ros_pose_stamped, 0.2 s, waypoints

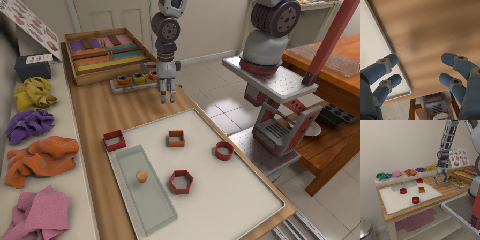R 644 -61 919, 0 -1 -100, -28 -96 1, 65, tips 18 -40 147, 18 40 147, -18 39 146, -18 -40 147. Base. Camera 914 527 1359, -37 -65 -67, -88 47 4
pose: {position: {x: 0.6441, y: -0.0608, z: 0.9191}, orientation: {x: 0.990, y: -0.142, z: 0.000, w: 0.005}}
gripper: {position: 0.0649}
thumb: {thumb_x: 0.0184, thumb_y: -0.0405, thumb_z: 0.1467}
index: {index_x: 0.0184, index_y: 0.0405, index_z: 0.1466}
middle: {middle_x: -0.0184, middle_y: 0.0394, middle_z: 0.1462}
ring: {ring_x: -0.0184, ring_y: -0.0396, ring_z: 0.1465}
base: {forward: 0.0000, left: 0.0000, turn_left: 0.000}

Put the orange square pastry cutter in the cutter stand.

pose: {position: {x: 0.6610, y: 0.0059, z: 0.9201}, orientation: {x: 0.986, y: -0.165, z: -0.001, w: 0.000}}
thumb: {thumb_x: 0.0184, thumb_y: -0.0406, thumb_z: 0.1466}
index: {index_x: 0.0184, index_y: 0.0401, index_z: 0.1466}
middle: {middle_x: -0.0184, middle_y: 0.0393, middle_z: 0.1460}
ring: {ring_x: -0.0184, ring_y: -0.0391, ring_z: 0.1464}
base: {forward: 0.0000, left: -0.0001, turn_left: 0.000}
